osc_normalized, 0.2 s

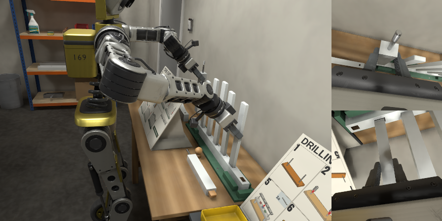R 452 -380 194, 71 1 -71, -1 100 0, 29. L 450 -2 276, 71 1 -71, 1 -100 0, 36. Base. Camera 43 -1019 588, 22 88 -41, 98 -21 5

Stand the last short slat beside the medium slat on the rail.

[0.006, -0.002, -0.033, 0.000, 0.000, 0.000, 0.99, 0.000, 0.000, 0.000, 0.000, 0.000, 0.000, 0.53, 0.000, 0.000, 0.000]
